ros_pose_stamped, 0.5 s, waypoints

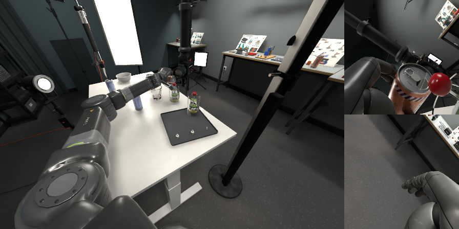R 356 -429 300, 0 0 -100, 100 0 0, 96, tips 15 -12 123, 21 106 124, 4 106 125, -13 107 122, -28 104 102. L 690 602 149, 60 43 -67, -74 0 -67, 42, tips 15 -17 124, 23 -73 125, 7 -75 125, -10 -42 56, -22 -41 51. Base. Head 39 36. Camera 93 56 462, 59 52 -62, 63 -77 -4
right_pose: {position: {x: 0.3562, y: -0.4288, z: 0.2999}, orientation: {x: -0.707, y: -0.707, z: 0.000, w: 0.001}}
right_gripper: {position: 0.0960}
right_thumb: {thumb_x: 0.0149, thumb_y: -0.0120, thumb_z: 0.1231}
right_index: {index_x: 0.0211, index_y: 0.1056, index_z: 0.1242}
right_middle: {middle_x: 0.0039, middle_y: 0.1063, middle_z: 0.1253}
right_ring: {ring_x: -0.0126, ring_y: 0.1067, ring_z: 0.1216}
right_little: {little_x: -0.0282, little_y: 0.1044, little_z: 0.1022}
left_pose: {position: {x: 0.6904, y: 0.6016, z: 0.1491}, orientation: {x: -0.699, y: 0.589, z: -0.100, w: 0.395}}
left_gripper: {position: 0.0421}
left_thumb: {thumb_x: 0.0151, thumb_y: -0.0166, thumb_z: 0.1239}
left_index: {index_x: 0.0235, index_y: -0.0726, index_z: 0.1251}
left_middle: {middle_x: 0.0068, middle_y: -0.0748, middle_z: 0.1248}
left_ring: {ring_x: -0.0101, ring_y: -0.0424, ring_z: 0.0561}
left_little: {little_x: -0.0217, little_y: -0.0414, little_z: 0.0512}
base: {forward: 0.0000, left: 0.0000, turn_left: 0.000}
head: {pan: 0.689, tilt: 0.623}

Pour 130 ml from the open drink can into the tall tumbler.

right_pose: {position: {x: 0.3564, y: -0.4288, z: 0.2999}, orientation: {x: -0.707, y: -0.707, z: 0.000, w: 0.001}}
left_pose: {position: {x: 0.6899, y: 0.6012, z: 0.1520}, orientation: {x: -0.685, y: 0.588, z: -0.087, w: 0.421}}
left_gripper: {position: 0.0274}
left_thumb: {thumb_x: 0.0167, thumb_y: -0.0428, thumb_z: 0.1178}
left_index: {index_x: 0.0226, index_y: -0.0603, index_z: 0.1222}
left_middle: {middle_x: 0.0064, middle_y: -0.0610, middle_z: 0.1201}
left_ring: {ring_x: -0.0106, ring_y: -0.0419, ring_z: 0.0564}
left_little: {little_x: -0.0209, little_y: -0.0405, little_z: 0.0520}
head: {pan: 0.687, tilt: 0.621}
